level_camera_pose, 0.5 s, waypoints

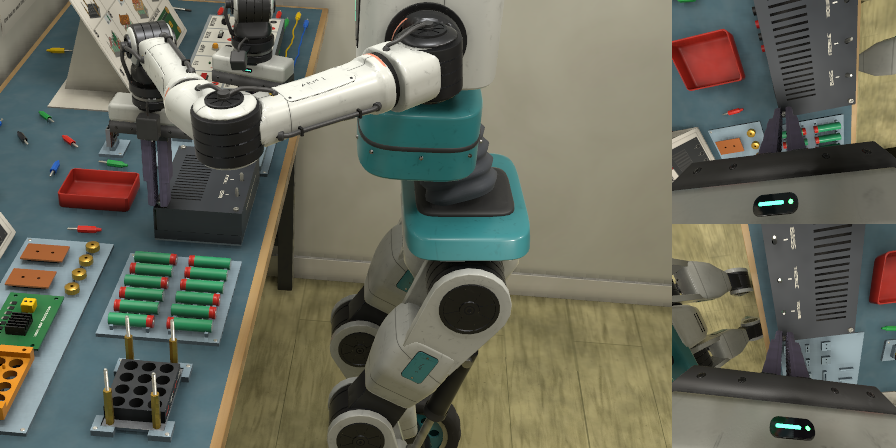R -109 905 1701, 0 100 0, -94 0 35, 8. L -246 904 1520, 0 100 0, 99 0 -13, 8. Base. Camera 984, 2 53 85, 100 -4 0
R473726675500600500406500535008 L439726630500600500599500487008 B500500500

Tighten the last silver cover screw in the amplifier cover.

R473726675500600500490500599000 L439726630500600500532500405000
